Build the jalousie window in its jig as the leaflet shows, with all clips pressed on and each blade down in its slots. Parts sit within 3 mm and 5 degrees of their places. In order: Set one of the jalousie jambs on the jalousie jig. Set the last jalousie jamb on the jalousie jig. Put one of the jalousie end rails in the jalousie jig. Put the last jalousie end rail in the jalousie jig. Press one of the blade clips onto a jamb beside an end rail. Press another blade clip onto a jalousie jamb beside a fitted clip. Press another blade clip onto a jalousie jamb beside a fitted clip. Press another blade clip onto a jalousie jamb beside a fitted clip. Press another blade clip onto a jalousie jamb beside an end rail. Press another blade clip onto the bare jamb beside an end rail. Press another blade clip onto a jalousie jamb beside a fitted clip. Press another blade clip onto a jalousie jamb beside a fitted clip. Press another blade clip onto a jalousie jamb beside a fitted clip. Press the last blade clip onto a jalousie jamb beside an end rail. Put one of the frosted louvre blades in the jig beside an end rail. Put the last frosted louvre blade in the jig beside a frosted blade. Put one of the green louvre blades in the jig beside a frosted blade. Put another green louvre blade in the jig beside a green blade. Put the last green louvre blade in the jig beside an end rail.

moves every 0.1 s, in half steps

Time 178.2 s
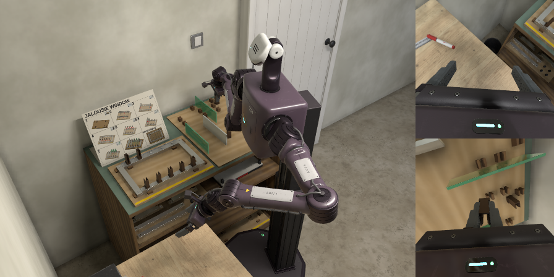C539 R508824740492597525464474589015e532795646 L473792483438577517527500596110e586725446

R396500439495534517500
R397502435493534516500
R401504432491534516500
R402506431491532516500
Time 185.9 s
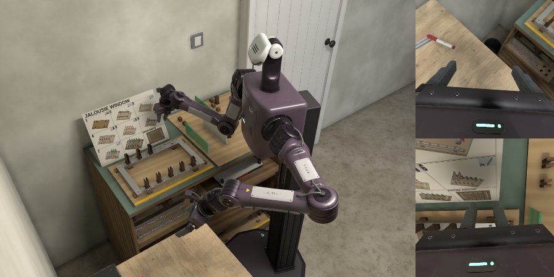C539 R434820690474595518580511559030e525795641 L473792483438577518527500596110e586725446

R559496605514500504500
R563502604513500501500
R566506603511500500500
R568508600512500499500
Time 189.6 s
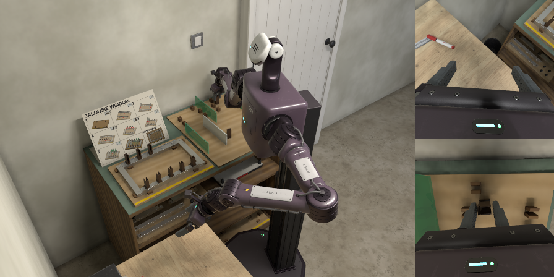C539 R511844776484597520578500563030e532780676 L473791483438577517527500596110e586725446

hold
R503498499502502501470
hold
R501498498500500500500
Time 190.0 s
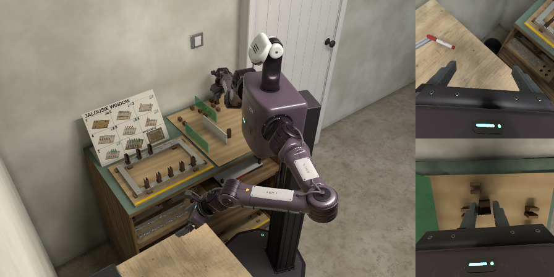C539 R511844776484597521578500562027e532781676 L473792483438577517527500596110e586725446

hold
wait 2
R503496499
R503486499
R503474499
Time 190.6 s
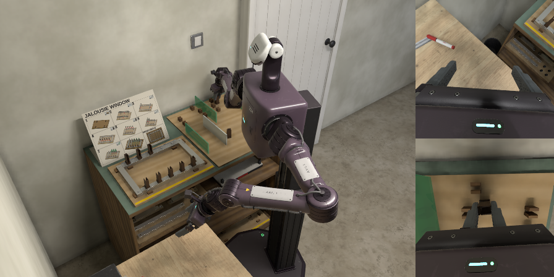C539 R511843776484597520578500562023e532781676 L473791483438577517527500596110e586725446

R503460499
R502454496
R501460498
R503474499
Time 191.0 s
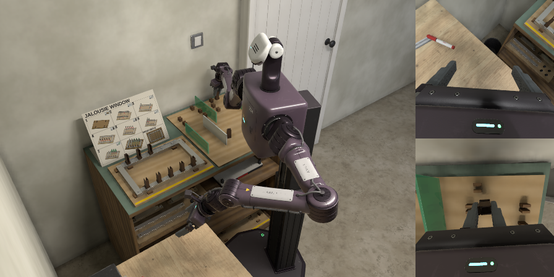C539 R511835776484597520578500562023e531781675 L473792483438577517527500596110e586725446

R503486499
R503494499
hold
hold
R490490489504506502500
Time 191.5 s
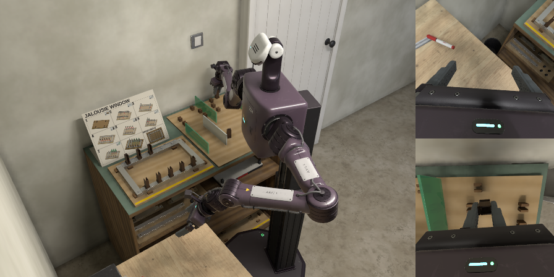C539 R511833776484597520578500562023e531781675 L473791483438577517527500596110e586725446

R474478475507514503500
R453464458511522505500
R437452444516530509500
R427448433519536513500
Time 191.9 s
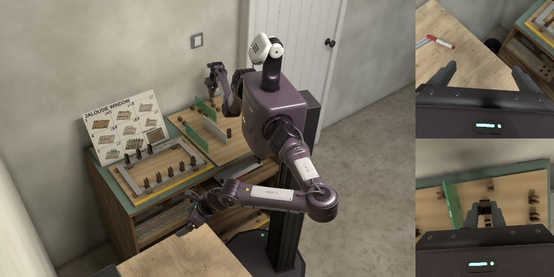C539 R501826767485594531588498548023e529789663 L473791483438577517527500596110e586725446

R420450430517538516500
R418456429513538519500
R418460427510538522500
R417462424502538521500
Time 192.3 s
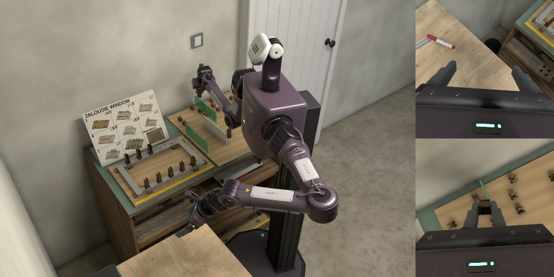C539 R482816751484587547598507520023e534794651 L473792483438577517527500596110e586725446

R417464424495538517500
R418464423491538516500
R419466421489538515500
R420464423488538512500
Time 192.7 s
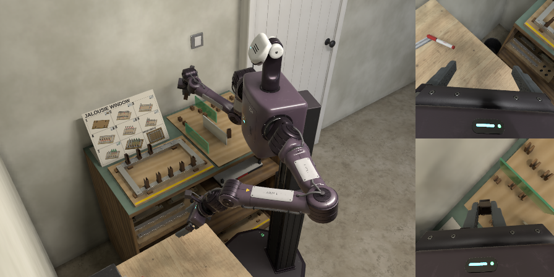C539 R463808734487587547597520490023e538791661 L473792483438577517527500596110e586725446

R420464423486536511500
R418464423486536511500
R417462420484538511500
R419464421481540505500
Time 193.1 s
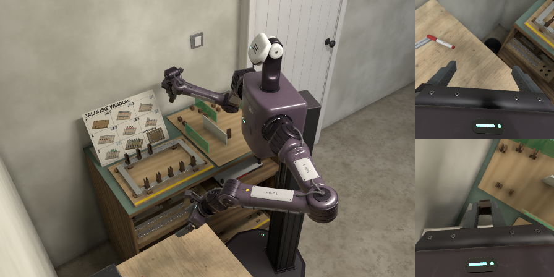C539 R447802718491590542590525464023e527782673 L473792483438577517527500596110e586725446

R426468424479538497500e401460502
R446478444483528495500e421476485
R464494462489520495500e445494471
R473502471491516496500e456506461
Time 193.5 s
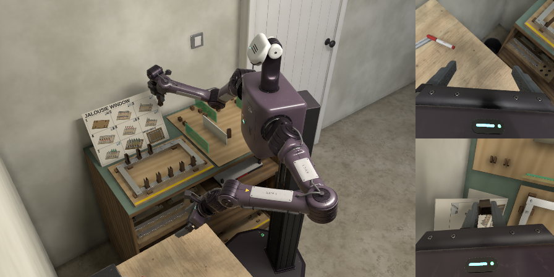C539 R431797702503595530577517439023e511777671 L473792483438577517527500596110e586726446

R475504472491514496500e457506455
R473504471491514496500e453504447
R460514456492520494500e445492447
R444526438491528492500
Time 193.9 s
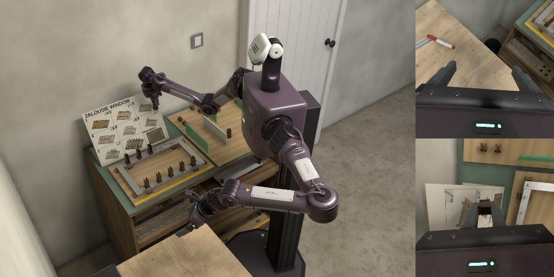C539 R424799695511597522569509428023e500777660 L473791483438577517527500596110e586725446

R447522442491528490500
R464510462493522490500
R483502479496512494500
hold
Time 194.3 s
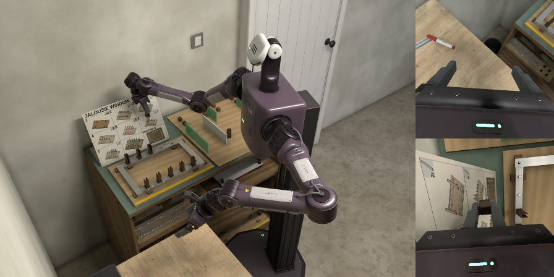C539 R415803685521597515557500418023e489769656 L473792483438577517527500596110e587726446

hold
R504498502
hold
hold
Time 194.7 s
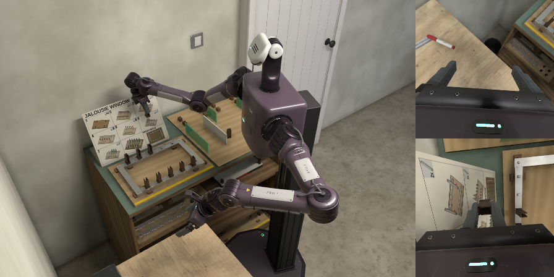C539 R415803685521597515557500418023e489769656 L473791483438577517527500596110e587726446

hold
B500501500
B497510500
B491523500
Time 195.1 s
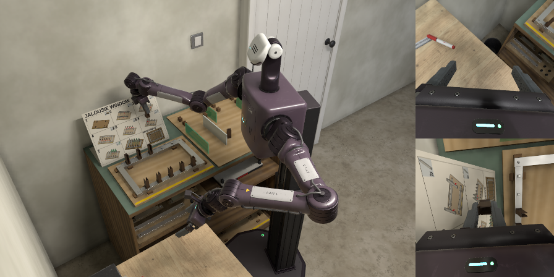C539 R415803684521597515557500418023e490769654 L474791483438577517527500596110e588726445

B486537501
B483546501
B482549501
B483545501
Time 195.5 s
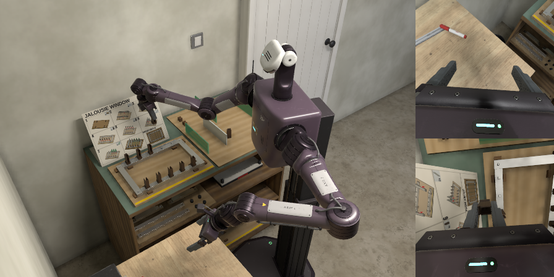C539 R425802669521597515557500418023e502770638 L484792468438577517527500596110e600726429

B487535501
B492521500
hold
hold
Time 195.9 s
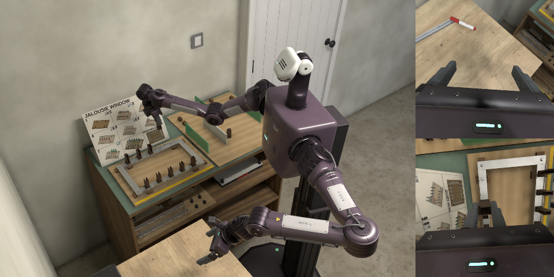C539 R433802656521597516557501418023e507768628 L493792455438576518527499596110e605725419

hold
hold
hold
hold
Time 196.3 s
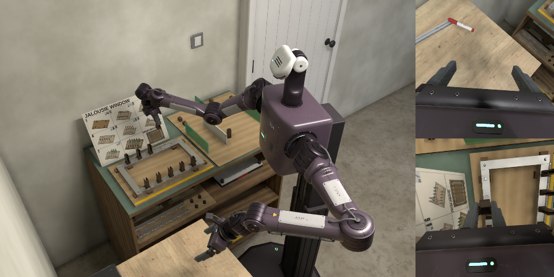C539 R432803658521597515557500418023e507769629 L492792457438577517527500596110e606726420

hold
hold
hold
hold
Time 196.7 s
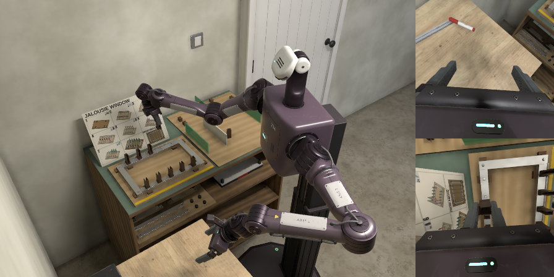C539 R433803657521597515557500418023e507769629 L492792456438577517527500596110e606726419

R504512502
R504528500
R505550498
R503566499
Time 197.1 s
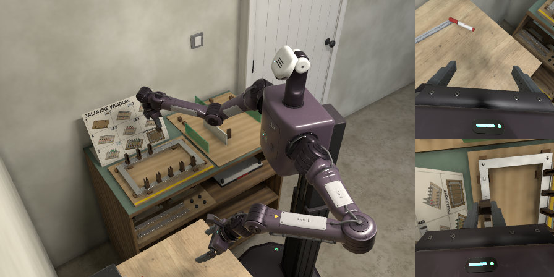C539 R433809658521597515557500418023e508770628 L492792456438577517527500596110e606726419

R502572501498500499500
R501568503
R502550501
R504530500
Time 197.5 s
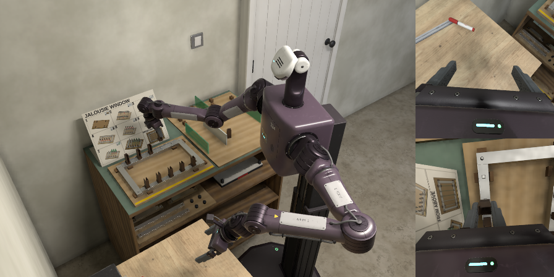C539 R433823658522596514557499418023e508771626 L492792456438577517527500596110e606726419

R504514500
hold
hold
hold
hold
